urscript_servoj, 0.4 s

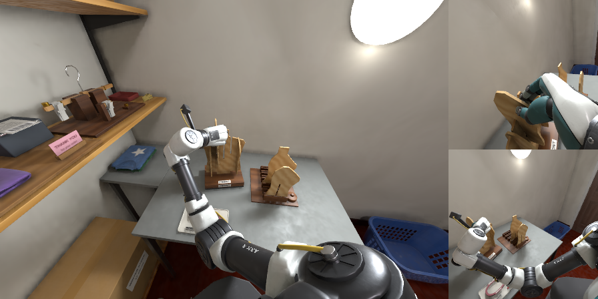R joints 38 -9 92 -71 -86 109, 571 -336 357, 74 -42 -53, -41 -90 15, 1, tips 15 38 124, 21 54 126, 4 53 125, -13 51 122, -27 51 109. Torso joints 361. Base. Head -33 36. Camera 80 -50 696, 66 -44 -61, -54 -84 1
servoj([0.6679, -0.1532, 1.5976, -1.2307, -1.4997, 1.9075])
rq_move(252)
set_thumb([0.015, 0.038, 0.124])
set_index([0.021, 0.054, 0.126])
set_middle([0.004, 0.053, 0.125])
set_ring([-0.013, 0.051, 0.122])
set_little([-0.027, 0.051, 0.109])
set_torso([0.361])
set_base([0.000, 0.000, 0.0000])
set_head([-0.5752, 0.6292])

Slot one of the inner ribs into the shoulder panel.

servoj([0.6486, -0.1503, 1.6004, -1.2287, -1.4916, 1.9223])
rq_move(255)
set_thumb([0.014, 0.054, 0.118])
set_index([0.020, 0.043, 0.122])
set_middle([0.004, 0.051, 0.124])
set_ring([-0.012, 0.050, 0.121])
set_base([0.000, 0.000, 0.0001])
